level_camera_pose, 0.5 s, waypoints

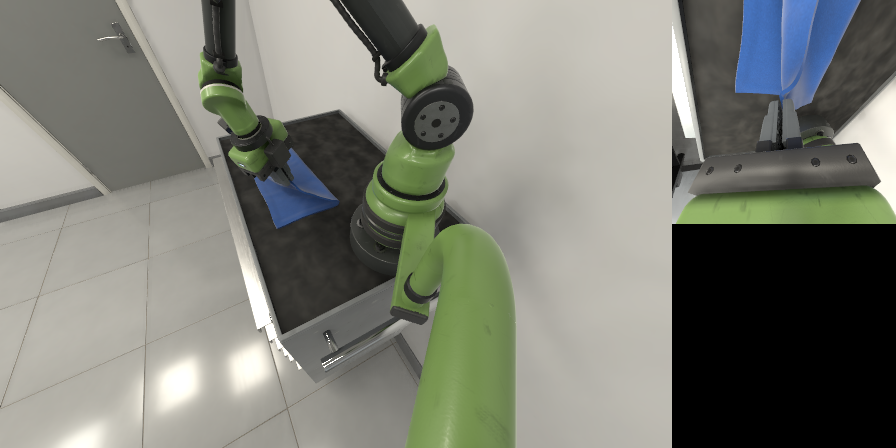R -110 293 364, 25 95 18, 50 -29 82, 3. Camera 401, 0 78 63, 100 0 0
R473573341525595518550471582003

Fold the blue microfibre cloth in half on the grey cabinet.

R467583331526593526538466586000
